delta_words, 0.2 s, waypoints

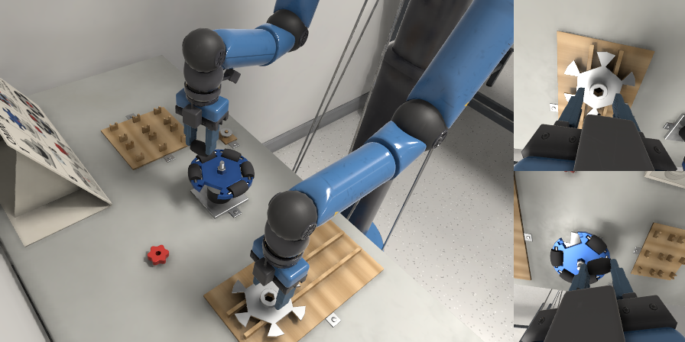R -47 636 690, 0 100 1, -88 -1 47, 39. L 111 734 409, 0 100 0, -64 0 77, 52. Base. Camera 796, 8 71 69, 99 -11 0

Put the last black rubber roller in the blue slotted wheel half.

R right 17 down 6 near 45 tipnear 1 ccw 5 close 9 L right 0 tipaway 0
